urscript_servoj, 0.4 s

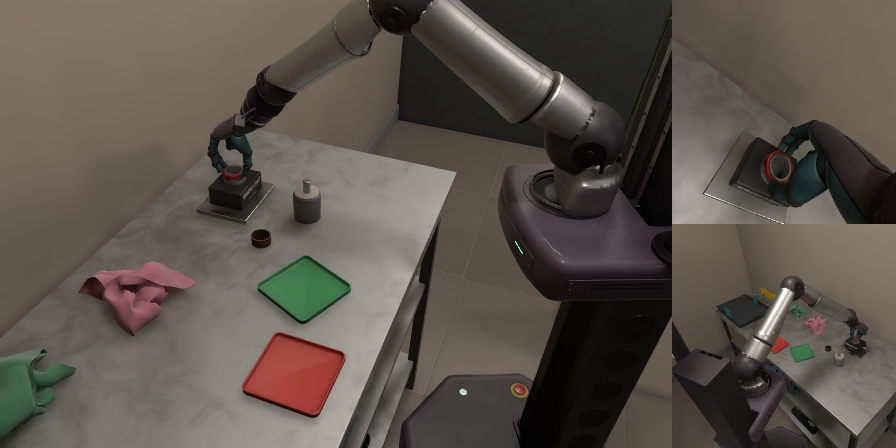R joints 13 57 -25 77 59 19 -46, 653 -295 89, -1 -1 -100, 90 -44 -1, 43, tips 15 16 124, 24 74 126, 6 75 125, -9 41 60, -21 40 54. Torso joints 729. Base. Camera 483 784 766, -4 -79 -61, -100 4 2
servoj([0.2216, 0.9980, -0.4350, 1.3389, 1.0285, 0.3353, -0.7952])
rq_move(140)
set_thumb([0.015, 0.016, 0.124])
set_index([0.024, 0.074, 0.126])
set_middle([0.006, 0.075, 0.125])
set_ring([-0.009, 0.041, 0.060])
set_little([-0.021, 0.040, 0.054])
set_torso([0.729])
set_base([0.000, 0.000, 0.0000])

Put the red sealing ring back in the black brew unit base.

servoj([0.2262, 1.0010, -0.4275, 1.3390, 1.0316, 0.3297, -0.8012])
rq_move(142)
set_index([0.024, 0.075, 0.126])
set_middle([0.006, 0.076, 0.125])
set_ring([-0.010, 0.041, 0.060])
